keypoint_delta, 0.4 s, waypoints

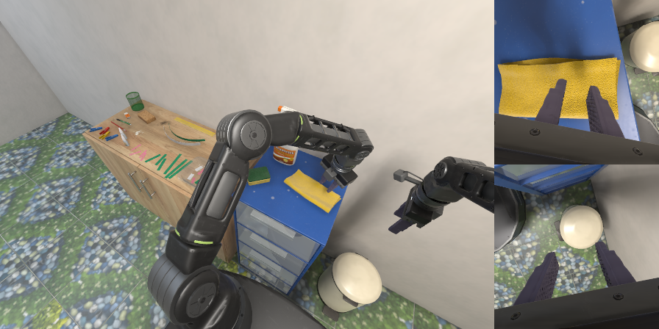R 468 613 303, 5 100 7, 59 -9 80, 52. L 300 648 470, 2 98 19, 50 16 -85, 30. Camera 721, 0 75 66, 100 0 0

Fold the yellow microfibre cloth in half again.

R529492469492496489492504490 L525506482509499488480509465
